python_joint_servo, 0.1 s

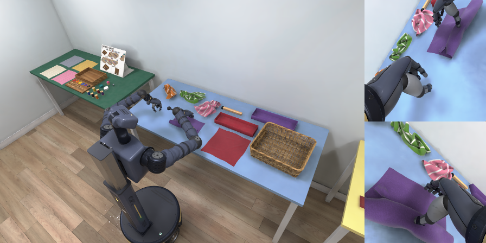R joints 71 13 -71 81 33 -82 63, 649 2 45, 6 0 -100, 100 0 6, 83, tips 15 -2 124, 21 95 126, 4 96 126, -12 96 121, -27 94 107. L joints 65 53 -52 100 73 -78 9, 571 249 102, -7 4 -100, -85 51 8, 10, tips 15 -29 124, 15 -65 125, 6 -43 74, -10 -40 66, -21 -39 59. Torso joints 581. Base. Camera -409 -896 1336, 54 49 -69, 59 -80 -10
right.servo_j([1.243, 0.221, -1.245, 1.418, 0.583, -1.428, 1.093])
right.gripper.move(0.083)
right.move_thumb(0.015, -0.002, 0.124)
right.move_index(0.021, 0.095, 0.126)
right.move_middle(0.004, 0.096, 0.126)
right.move_ring(-0.012, 0.096, 0.121)
right.move_little(-0.027, 0.094, 0.107)
left.servo_j([1.143, 0.932, -0.910, 1.746, 1.282, -1.356, 0.151])
left.gripper.move(0.010)
left.move_thumb(0.015, -0.029, 0.124)
left.move_index(0.015, -0.065, 0.125)
left.move_middle(0.006, -0.043, 0.074)
left.move_ring(-0.010, -0.040, 0.066)
left.move_little(-0.021, -0.039, 0.059)
torso.move(0.581)
base.move(0.000, 0.000, 0.000)

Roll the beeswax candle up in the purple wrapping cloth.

right.servo_j([1.244, 0.224, -1.246, 1.432, 0.577, -1.436, 1.100])
right.gripper.move(0.079)
right.move_thumb(0.016, 0.001, 0.124)
right.move_index(0.021, 0.096, 0.126)
right.move_middle(0.004, 0.096, 0.125)
right.move_little(-0.028, 0.097, 0.106)
left.servo_j([1.143, 0.931, -0.910, 1.745, 1.282, -1.356, 0.150])
left.move_little(-0.021, -0.039, 0.060)
